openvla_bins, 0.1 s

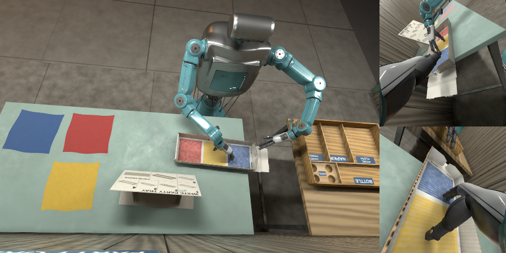R 214 176 1350, -13 48 87, 90 43 -10, 96, tips 15 -12 122, 21 105 124, 4 106 125. L 529 113 1360, -18 45 87, 92 -24 31, 29, tips 55 -104 74, 27 -143 97, 4 -154 102. Base. Camera 2076, 13 -42 -90

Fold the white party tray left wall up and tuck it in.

128 128 128 128 128 128 234 128 128 128 128 128 128 128 128 128 134 126 131 127 124 120 77 128 128 128 128 128 128 128 128 128 128 128 128
